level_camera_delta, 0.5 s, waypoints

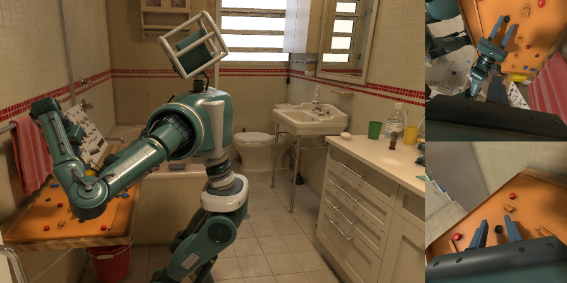R -451 548 908, -37 58 -73, -89 1 46, 36. L -446 339 926, 6 82 57, -99 0 11, 0. Base. Camera 590, 0 30 95, 100 -2 0

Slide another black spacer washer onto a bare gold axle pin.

R499523500500500501500 L500500500
